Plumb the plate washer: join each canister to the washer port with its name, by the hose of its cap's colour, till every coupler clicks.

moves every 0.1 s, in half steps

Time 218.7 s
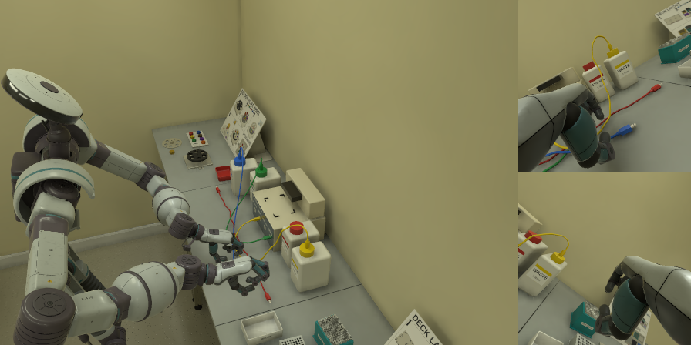C535 R499788497562579498577440523016t524533633i526584635m508554593e374720411 L467841580535593495408534480016t524467633i526416635m509446593e368808680

R543502394515512509500
R540506400515512511500
R538504409513510510500
R528502431510508507500
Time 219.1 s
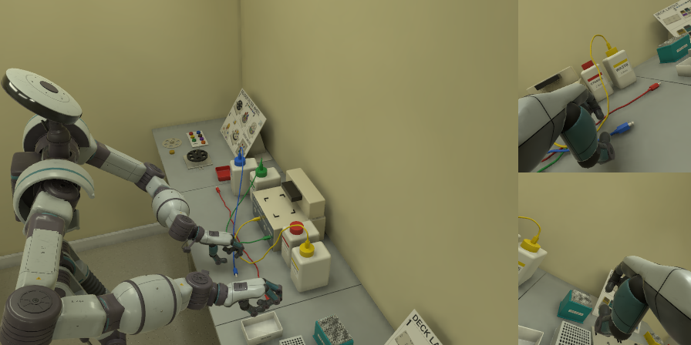C535 R508789477556583502582444510016t524533633i526584635m508554593e369716410 L467842580535593495408534480016t524467633i526416635m509446593e368809680

R519500454507506503500
R508500477
hold
hold
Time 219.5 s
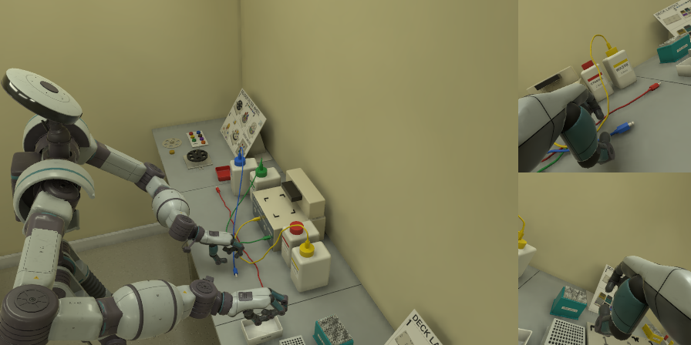C535 R510789470554584504584445506016t524533633i526584635m508554593e368716410 L467842580536593495408534480016t524467633i526416635m509446593e368809680

hold
hold
L505506494498500510500
L509512486495498520500
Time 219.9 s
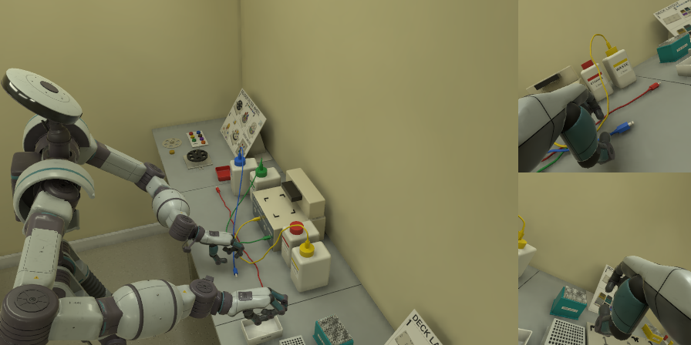C535 R510789470555584503583445506016t524533633i526584635m508554593e368716410 L467842580533594494407531480016t524467633i526416635m509446593e369809680

L515518478495494529500
L516524474495494535500
L516524474493494534500e538494456
L511524476495494531500e533494462
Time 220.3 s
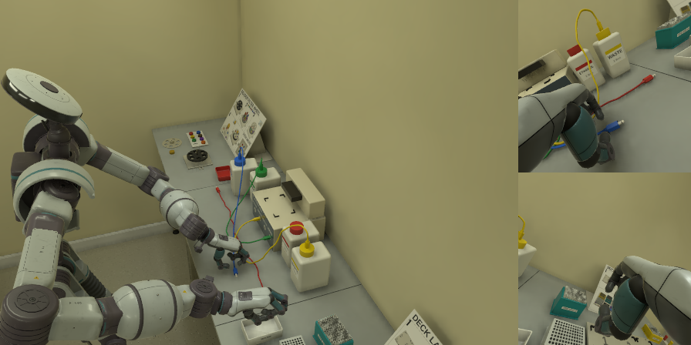C535 R510790470555584503583445506016t524533633i526584635m508554593e368716410 L469847575512599491404509475016t524467633i526416635m509446593e375808671

L499522484497496521500
L489520490
L485518495499500502500
L486516496
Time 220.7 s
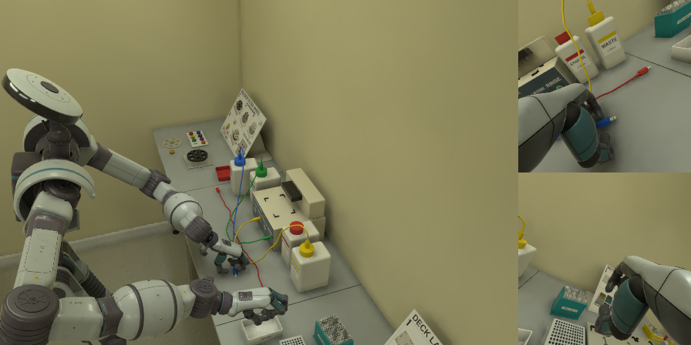C535 R510790470555584503583445506016t524533633i526584635m508554593e368716410 L468852572502599490404500473016t524467633i526416635m509446593e377809668

L494510499
L498506499
hold
hold
Lt500498500i500502500
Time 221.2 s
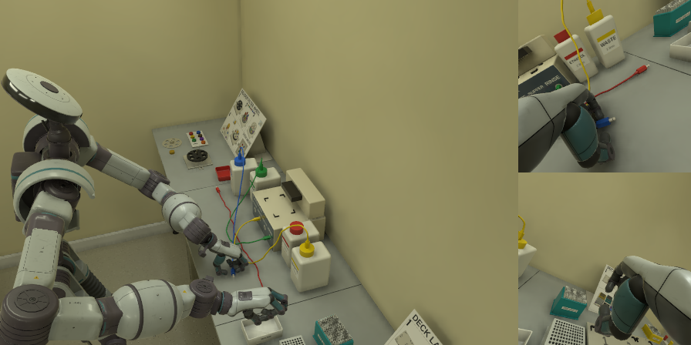C535 R510789470555584503583445506016t524533633i526584635m508554593e368716410 L467853572503599489404500473016t524467633i526416635m509446593e376810668

L500504500t500495500i500505500
hold
L500506500i500504500
Li501504501
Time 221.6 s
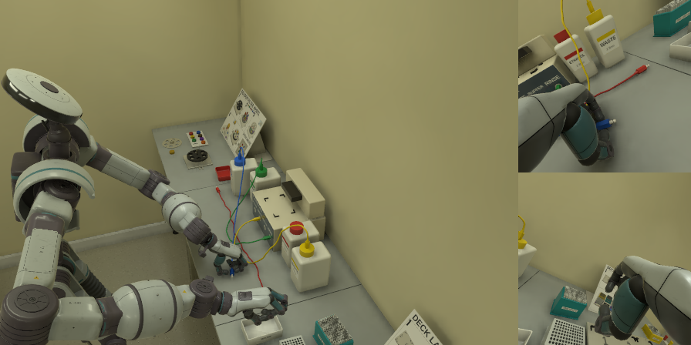C535 R510789470555584503583445506016t524533633i526584635m508554593e368716410 L467853572503599489404500474009t524463633i526421635m509446593e376810668

Li501504501
Lt500498501i501504501
Li500504500
Lt500497500i500505500
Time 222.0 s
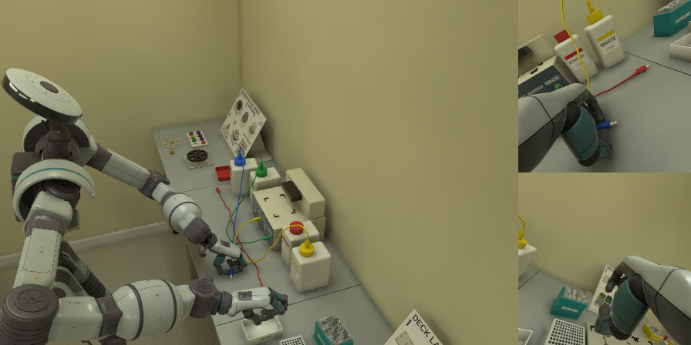C535 R510789470555584503583445506016t524533633i526584635m508554593e368716410 L467853572503599489404500474005t524461633i527426635m509446593e376810668

Lt500498499i500503499
Lt501491496i502509495m500500496
Lt502484492i503515491
L499504502t502482492i503516491m500500496
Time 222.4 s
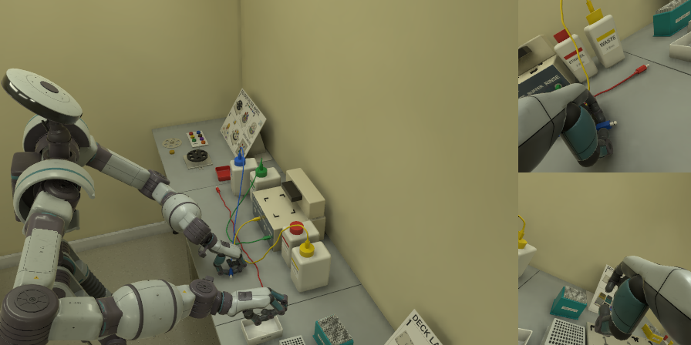C535 R510790470555584503583445506016t524533633i526584635m508554593e368716410 L467853572503599489404500474003t524460632i527428634m509445590e376810667

Lt502481492i503517492m500500496
Lm500500496
L502504501m500500496
Li503517491m500500496
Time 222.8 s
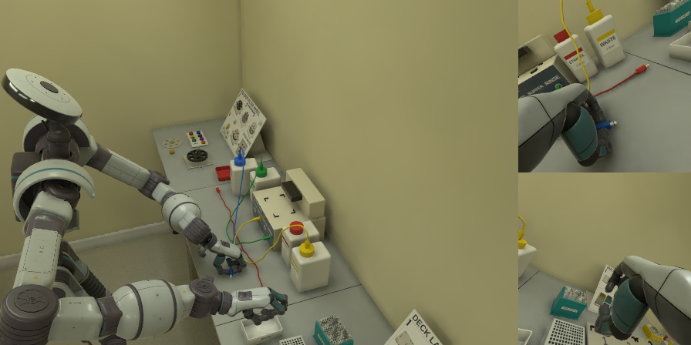C535 R510789470555584503583445506016t524533633i526584635m508554593e368716410 L467853572503599489404500474002t524459632i528428634m509445585e376810667

hold
Lm500500496
L499502502
L501486503500496500500
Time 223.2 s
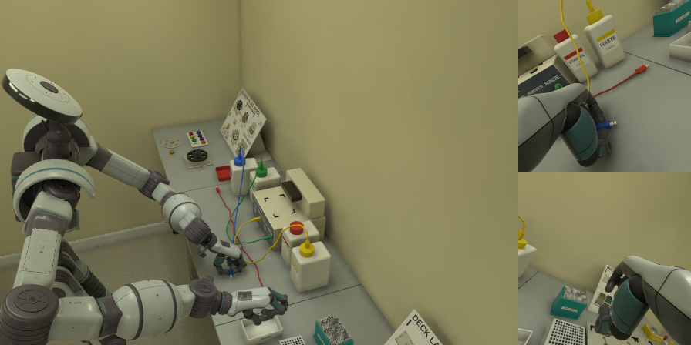C535 R510789470555584503583445506016t524533633i526584635m508554593e368716410 L467853572503599489404500474002t524459632i527428634m509445580e376810668

L502466505499492502500m500499498
L505440513497482501500
L505428522496470503500e518488491
L505426527496464503500e520488485
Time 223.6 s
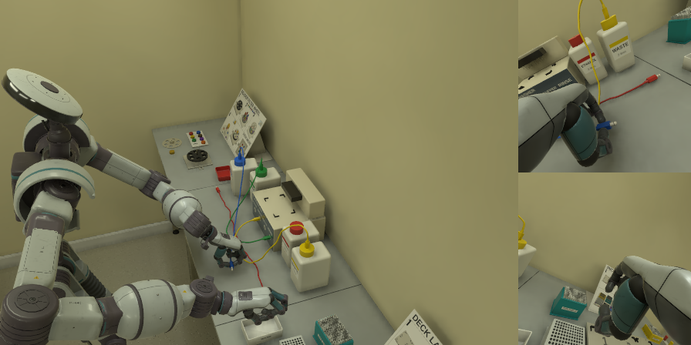C535 R510789470555584503583445506016t524533633i526584635m508554593e368716410 L467842575503599488408498461002t524459633i527428635m509444579e378809666

L507428528496464505500e520490481
L508442530496462505500e516494479
L507452532496462505500
L506464534498462504500
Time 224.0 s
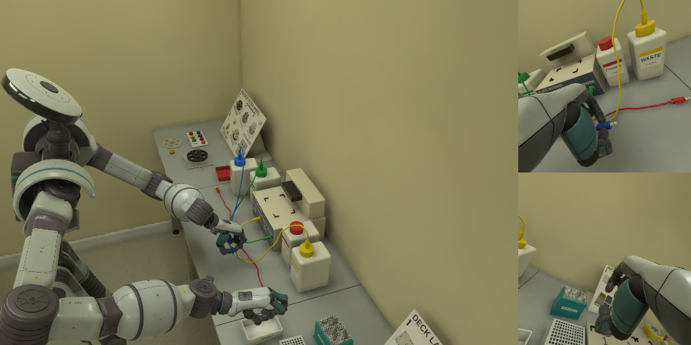C535 R510789470555584503583445506016t524533633i526584635m508554593e368716410 L469829581504599484421494439002t524459633i527428635m509444578e381808663

L506472534498462504500
L506480534498462504500
L505484531496464505500e513492491
L504490529496468503500e540444536
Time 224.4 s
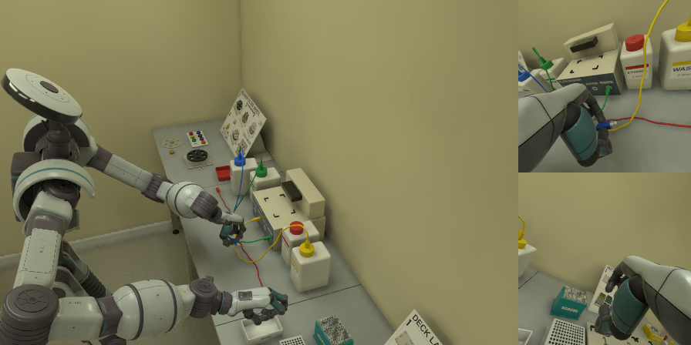C535 R510789470555584503583445506016t524533633i526584635m508554593e368716410 L470825588506598483440490420002t524459633i527428635m509444578e382808659

L506494529498470504500e557408566
L506494534498470504500e555402563
L505498536496468505500e544412552
L505498536496466505500e538420542
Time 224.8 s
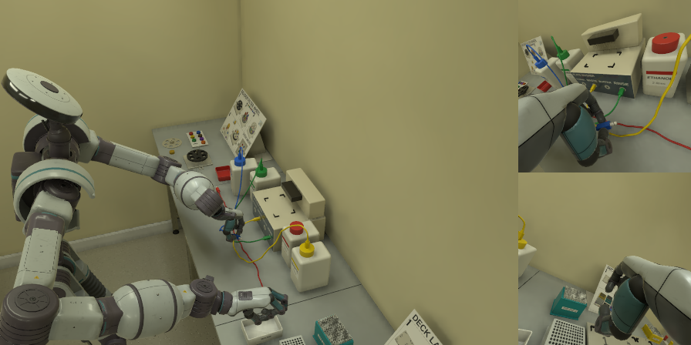C535 R510790470555584503583445506016t524533633i526584635m508554593e368716410 L471824594509598482460487409002t524459633i527428635m509444578e392790671

L505500537495464506500e531430532
L503504537493462506500e522442524
L505508537494462504500e515454520
L503510537496462505500e513464515
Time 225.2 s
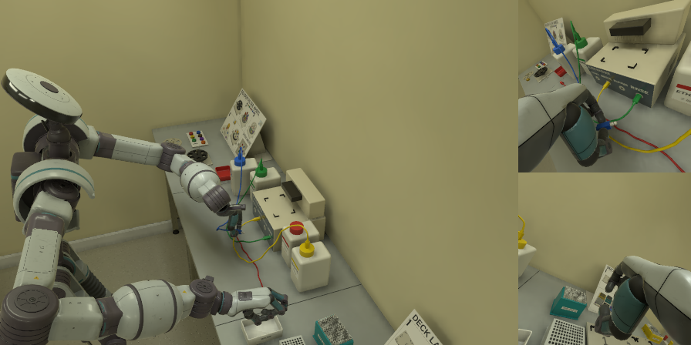C535 R510789470555584503583445506016t524533633i526584635m508554593e368716410 L472825602511598481486483403002t524459633i527428635m509444578e397778677

L502514534495464506500e508476511
L500518533496464505500e504484511
L498522532496464505500e498492508
L496530533496462505500e495500506
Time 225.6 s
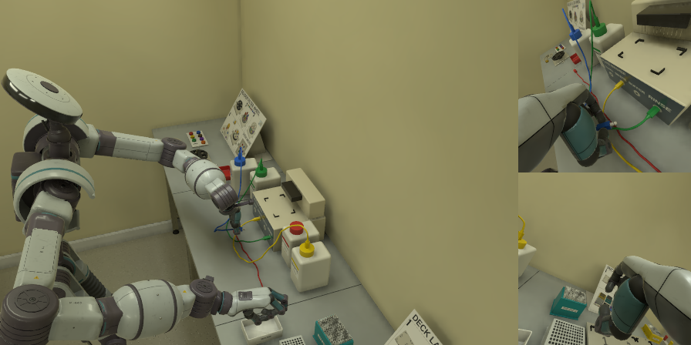C535 R510790470555584503583445506016t524533633i526584635m508554593e368716410 L472829609513597481512480403002t524459633i527428635m509444578e398774680

L496536531494462504500e492506507
L495542529496466505500e489516504
L493538523496472503500e488522501
L493526515497480501500
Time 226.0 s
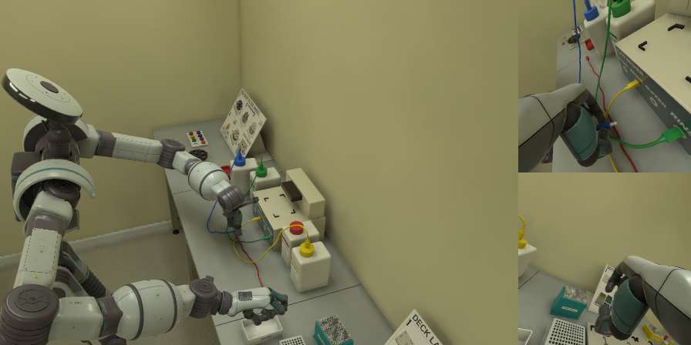C535 R510790470555584503583445506016t524533633i526584635m508554593e368716410 L471836615515597482536477410002t524459633i527428635m509444578e396777680

L497514507499490502500
L499506502t504481490i503516491
hold
hold
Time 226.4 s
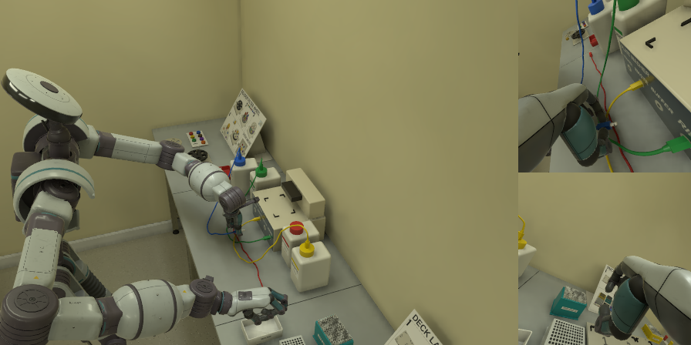C535 R510789470555584503583445506016t524533633i526584635m508554593e368716410 L471838616516597482541477412002t524459633i530428635m509444578e395778680

hold
hold
hold
hold
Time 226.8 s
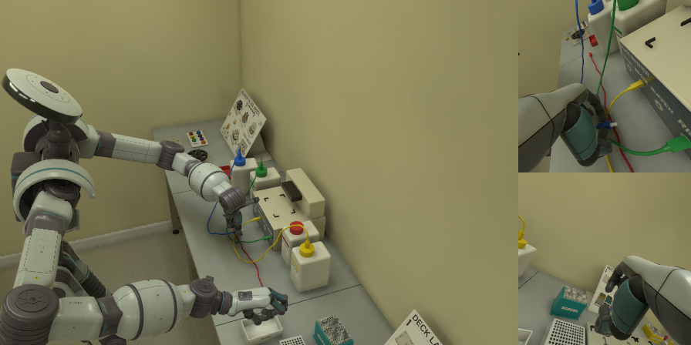C535 R510789470555584503583445506016t524533633i526584635m508554593e368716410 L471838616516597482540477411002t524458632i531428635m509444578e395778680

hold
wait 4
L516502508500496500500
L533506513500492500500
L552508520499490502500t505482491i499517490
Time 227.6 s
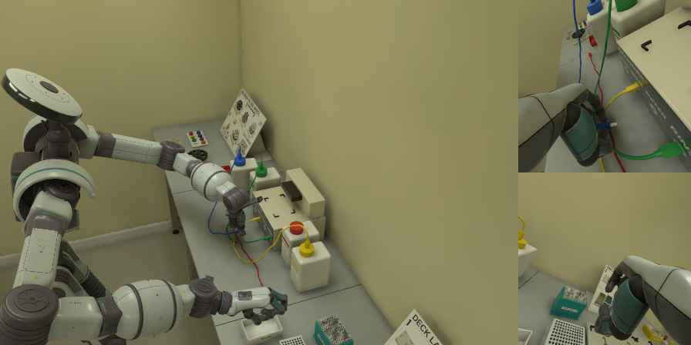C535 R510789470555584503583445506016t524533633i526584635m508554593e368716410 L475839617516597482544477413002t524458632i531428635m509444578e396778679

L562510522499488502500
L564510523499488502500e525482470
L557510520500490500500
L547504517
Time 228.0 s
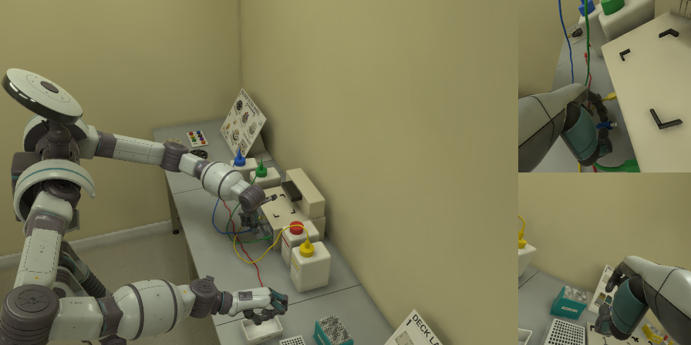C535 R510790470555584503583445506016t524533633i526584635m508554593e368716410 L488841622515597483551477417001t524458632i533429635m509444578e401775672

L537502515
L524500509
L515500507t506482491
L512502508
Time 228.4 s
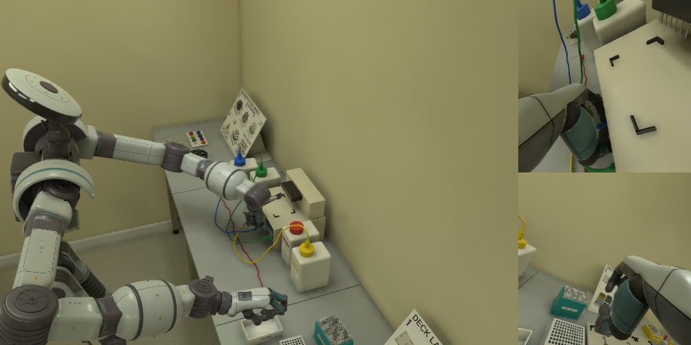C535 R510789470555584503583445506016t524533633i526584635m508554593e368716410 L493841623516597483551478417001t524458632i533429635m509444578e404773669

L510502507
L510502507
hold
hold
hold
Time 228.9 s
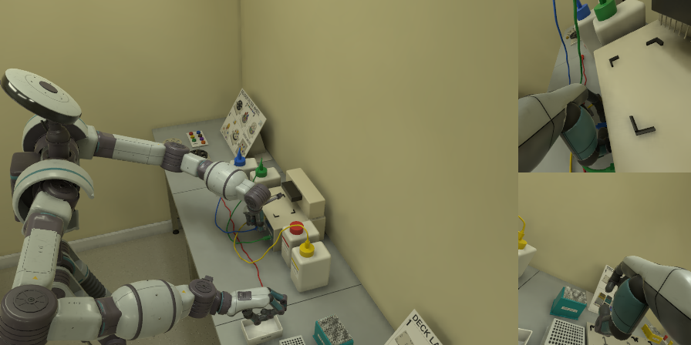C535 R509789470555584503583445506016t524533633i526584635m508554593e368716410 L493841624516597484551478417001t524458632i533429635m509444578e404773669

L499502502497500501500t508482491i498517490
L492500498
L492500498499498497500
L498498499502496492500i503515492
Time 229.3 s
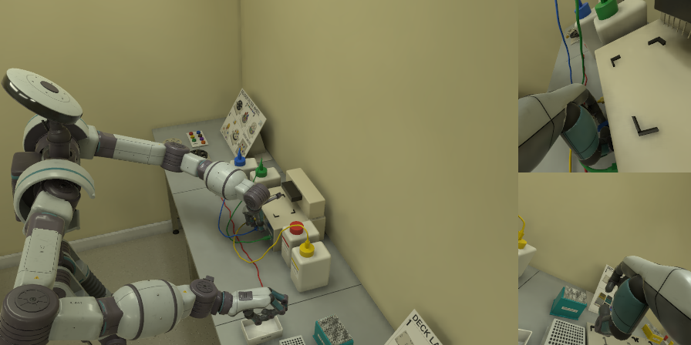C535 R510790470555584503583445506016t524533633i526584635m508554593e368716410 L492841623517597483551477417002t529459633i527429635m509444578e403774670

L504498502
L507498503
L510500502t501480490i503517491
L511500505
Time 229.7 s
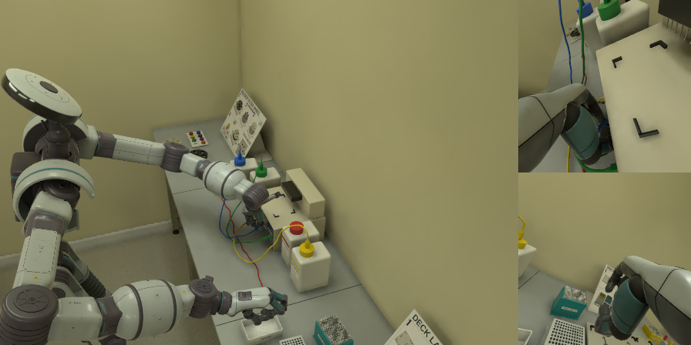C535 R510789470555584503583445506016t524533633i526584635m508554593e368716410 L493841623520597484551476418001t530457632i528428636m509444578e403774670

L511500505i502519489
Lt497482490i498519488
hold
L508502502500502500500
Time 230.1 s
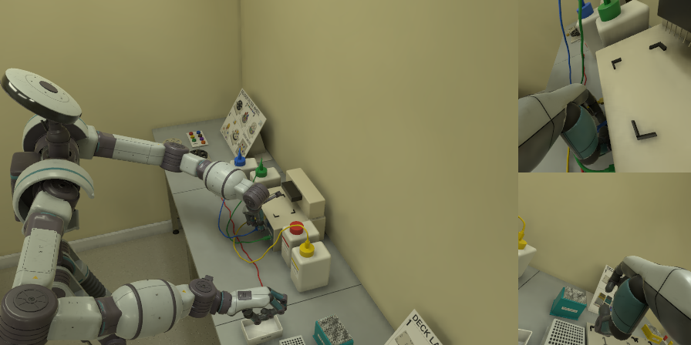C535 R510789470555584503583445506016t524533633i526584635m508554593e368716410 L494840624520597484552476418000t526457633i527428636m509444578e403774670

hold
hold
L508500502
L510498502e507488499
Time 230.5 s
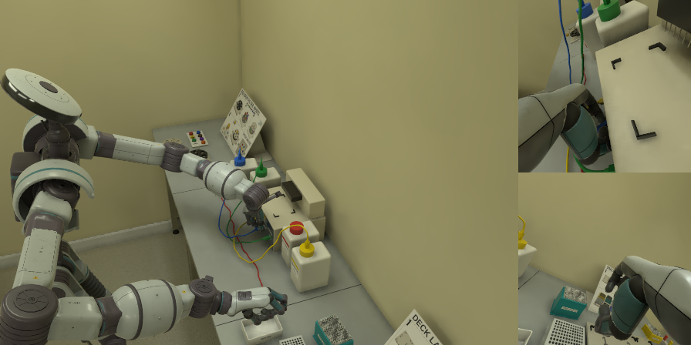C535 R510789470555584503583445506016t524533633i526584635m508554593e368716410 L494840624521597485551476418000t526457633i527428636m509444578e403774670

L512498503
L514498504
hold
hold
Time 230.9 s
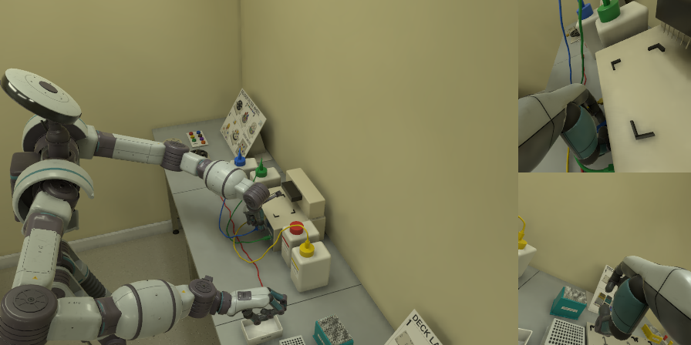C535 R509789470555584503583445506016t524533633i526584635m508554593e368716410 L494840624521597484552476418000t525456633i527427636m509444578e403773670

hold
hold
L509500504
L509498504
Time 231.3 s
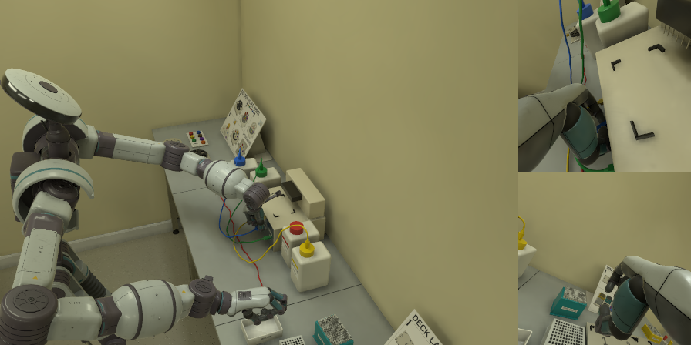C535 R509789470555584503583445506016t524533633i526584635m508554593e368716410 L494840624521597484552476418000t525456633i527427636m509444578e403773670

L509498504
hold
hold
hold
L510500502
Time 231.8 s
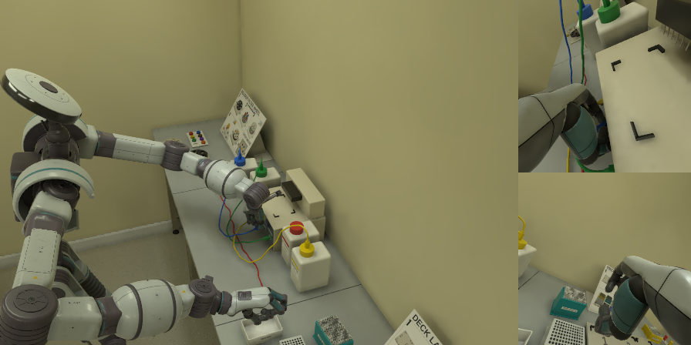C535 R510789470555584503583445506016t524533633i526584635m508554593e368716410 L494839624521597484552476418000t525456633i527427636m509444578e403773670

hold
hold
L510502502
L510506502
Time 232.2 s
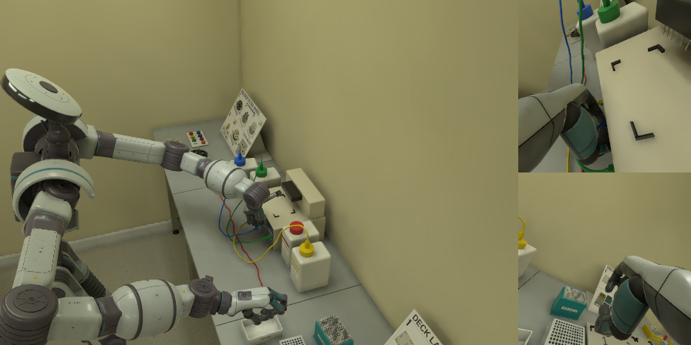C535 R509789470555584503583445506016t524533633i526584635m508554593e368716410 L494839624521597484552476418000t525456633i527427636m509444578e403773670

L511508501
L511508501
hold
L510506502
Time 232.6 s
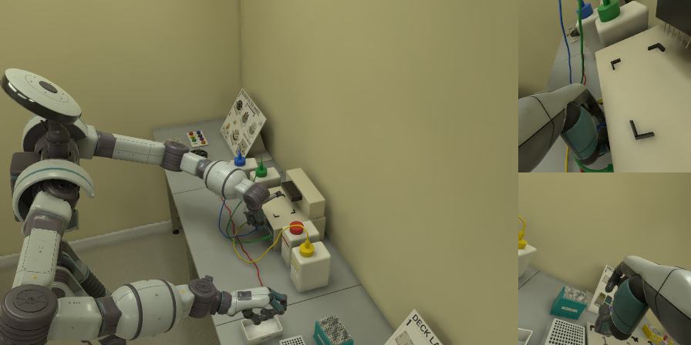C535 R509789470555584503583445506016t524533633i526584635m508554593e368716410 L494840624521597485552476418000t525456633i527427636m509444578e403773670

hold
hold
L500502500502504501500
L492500498501504503500
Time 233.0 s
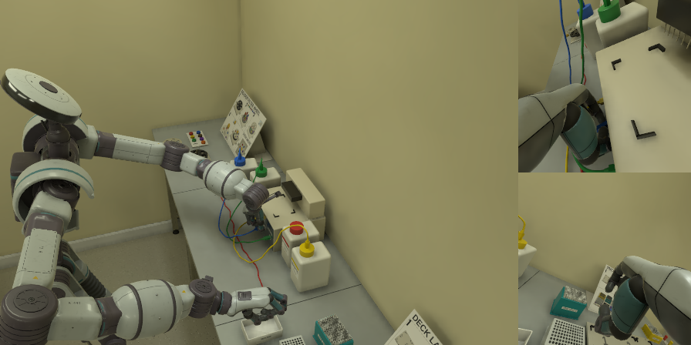C535 R510789470555584503583445506016t524533633i526584635m508554593e368716410 L494840624521597485551476417000t525457633i527428636m509444578e403773670

L490506498498504508500
L493510497496504514500
L496510498495504511500
L502506501497502507500
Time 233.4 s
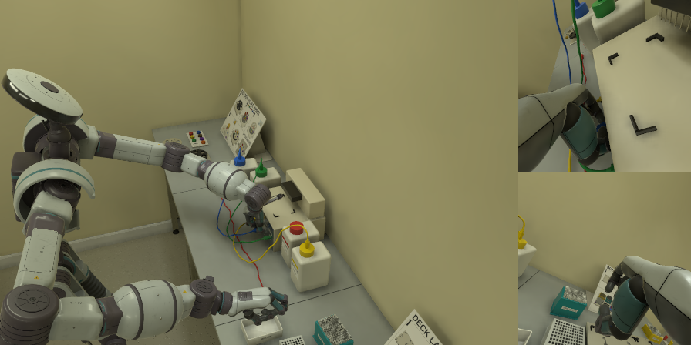C535 R510790470555584503583445506016t524533633i526584635m508554593e368716410 L492842623514597482550478417000t525457633i527428636m509444578e404774669

L505504503
L507500503
L507500503
L507500503
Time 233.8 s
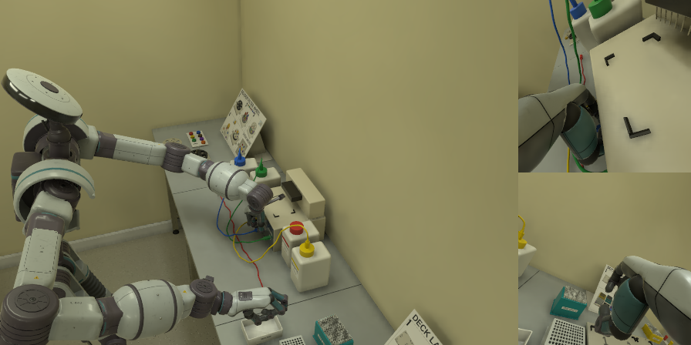C535 R510790470555584503583445506016t524533633i526584635m508554593e368716410 L494842624513598482551478417000t525456633i527428636m509444578e404773668

hold
L504498502
hold
hold
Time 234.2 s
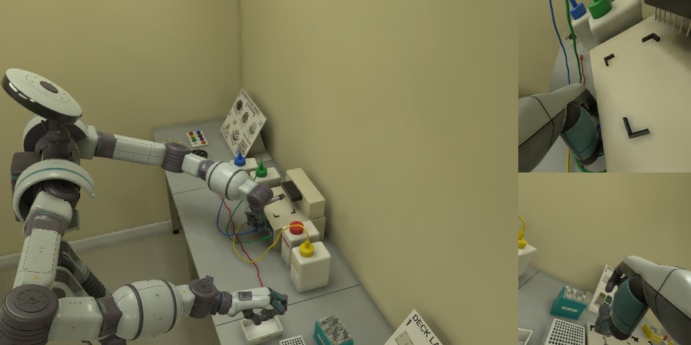C535 R510789470555584503583445506016t524533633i526584635m508554593e368716410 L494842624513598482551478417000t524456633i527428636m509444578e404773668

L506500501
L510500502
L512500503
L514500504
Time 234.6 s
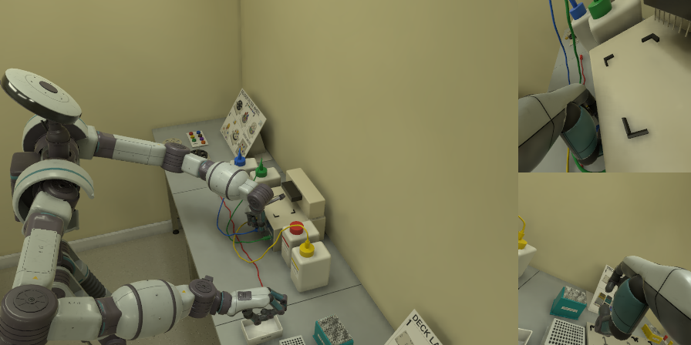C535 R509789470555584503583445506016t524533633i526584635m508554593e368716410 L494842624513598482551478417000t524456633i527427636m509444578e404773667

hold
hold
hold
L512502503
L512504503
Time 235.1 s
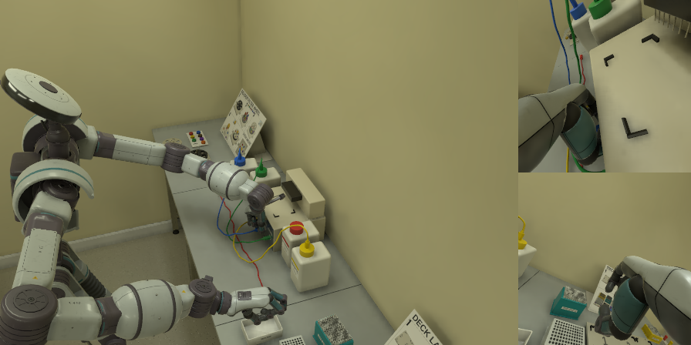C535 R509789470555584503583445506016t524533633i526584635m508554593e368716410 L494842624513598482551478417000t523456632i527427636m509444578e405773667

hold
L510506502
hold
hold
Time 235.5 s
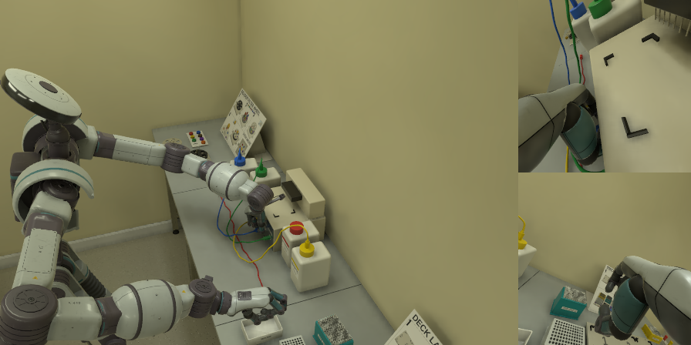C535 R509789470555584503583445506016t524533633i526584635m508554593e368716410 L494843624513598482551478417000t523456632i527427636m509444578e405773667

hold
L510500502
L510498502
L510496502
L510494502
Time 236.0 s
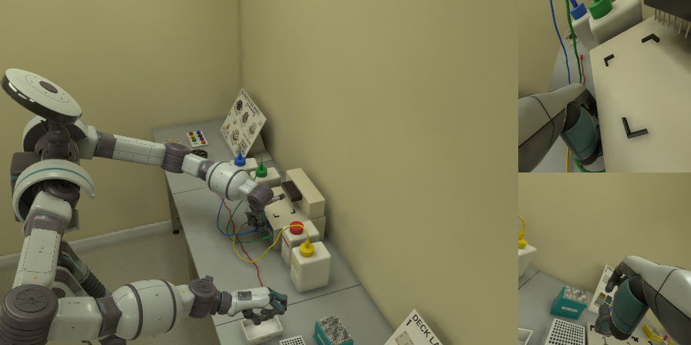C535 R510789470555584503583445506016t524533633i526584635m508554593e368716410 L494842624513598482551478417000t523456632i527427636m509444578e405773667

hold
hold
hold
L510500502500502500500
